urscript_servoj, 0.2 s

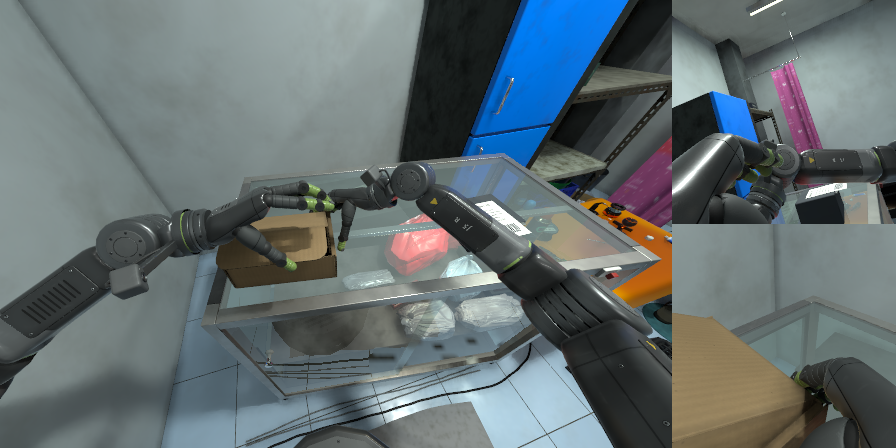R joints 81 16 -60 79 -90 61 -162, 548 98 53, -39 46 -80, 71 70 7, 96, tips 15 -12 123, 21 107 124, 4 106 126, -13 107 122, -28 104 102. L joints 43 65 -24 132 116 -27 -15, 414 98 175, 14 -80 -58, -46 47 -75, 96, tips 16 12 123, 21 -106 124, 4 -106 125, -13 -107 122, -28 -103 103. Torso joints 158. Base. Head 8 32. Camera 184 14 426, 71 12 -69, 14 -99 -3
servoj([1.4086, 0.2835, -1.0449, 1.3862, -1.5709, 1.0604, -2.8316]) # right
rq_move(0) # right
set_thumb([0.015, -0.012, 0.123]) # right
set_index([0.021, 0.107, 0.124]) # right
set_middle([0.004, 0.106, 0.126]) # right
set_ring([-0.013, 0.107, 0.122]) # right
set_little([-0.028, 0.104, 0.102]) # right
servoj([0.7580, 1.1324, -0.4111, 2.2992, 2.0324, -0.4739, -0.2692]) # left
rq_move(0) # left
set_thumb([0.016, 0.012, 0.123]) # left
set_index([0.021, -0.106, 0.124]) # left
set_middle([0.004, -0.106, 0.125]) # left
set_ring([-0.013, -0.107, 0.122]) # left
set_little([-0.028, -0.103, 0.103]) # left
set_torso([0.158])
set_base([0.000, 0.000, 0.0000])
set_head([0.1393, 0.5589])

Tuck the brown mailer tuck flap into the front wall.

servoj([1.4072, 0.2838, -1.0447, 1.3914, -1.5690, 1.0605, -2.8365]) # right
set_thumb([0.015, -0.013, 0.123]) # right
set_index([0.023, 0.102, 0.125]) # right
set_ring([-0.012, 0.107, 0.122]) # right
servoj([0.7572, 1.1290, -0.4150, 2.2907, 2.0146, -0.4620, -0.2767]) # left
set_thumb([0.008, 0.010, 0.123]) # left
set_ring([-0.013, -0.106, 0.122]) # left
set_little([-0.028, -0.104, 0.102]) # left
set_base([0.000, 0.000, -0.0002])
